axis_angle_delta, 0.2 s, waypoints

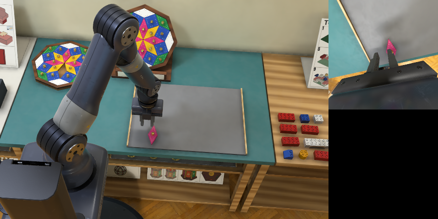R 328 -226 68, 0 1 -100, 0 -100 -1, 26. Base. Camera -560 -291 1296, 61 0 -79, 5 -100 4

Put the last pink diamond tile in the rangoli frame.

position: -1.6 -2.0 -1.3; rotation: -0.23 0.19 -0.95 1.8
base: 0.0 0.0 0.0
